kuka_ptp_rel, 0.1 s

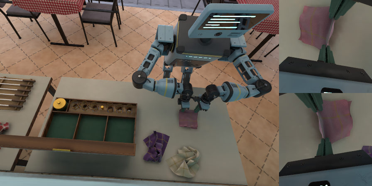R joints 107 31 -86 117 67 -83 -5, 466 -61 49, 23 15 -96, 97 0 23, 2. L joints 113 27 -92 114 70 -78 -1, 467 36 52, 23 -16 -96, -97 0 -23, 3. Torso joints 372. Base. Camera 918 -418 1022, -50 3 -86, -5 100 6

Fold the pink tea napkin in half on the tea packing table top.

R: PTP_REL {A1 -0.50, A2 0.23, A3 -0.36, A4 1.27, A5 -1.07, A6 -0.06, A7 1.05}
R: GRIP(0.0)
L: PTP_REL {A1 -0.45, A2 0.11, A3 -0.32, A4 1.07, A5 -0.79, A6 -0.11, A7 1.04}
L: GRIP(0.0)
